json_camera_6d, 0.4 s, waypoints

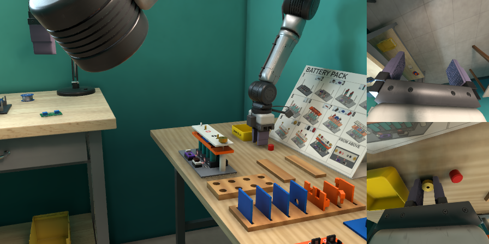R 272 65 1336, 1 96 27, 30 25 -92, 24. L -228 -143 701, 1 96 26, -23 26 -94, 94. Base. Camera 439, -1 -96 -26
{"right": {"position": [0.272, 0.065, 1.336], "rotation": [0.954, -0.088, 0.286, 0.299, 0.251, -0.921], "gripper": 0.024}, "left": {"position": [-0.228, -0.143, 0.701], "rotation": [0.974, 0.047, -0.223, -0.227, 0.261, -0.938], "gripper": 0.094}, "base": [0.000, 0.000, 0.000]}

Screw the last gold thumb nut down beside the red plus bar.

{"right": {"position": [0.261, 0.029, 1.322], "rotation": [0.905, -0.122, 0.408, 0.426, 0.237, -0.873], "gripper": 0.014}, "left": {"position": [-0.228, -0.143, 0.701], "rotation": [0.974, 0.047, -0.223, -0.227, 0.261, -0.938], "gripper": 0.094}, "base": [0.000, 0.000, 0.000]}
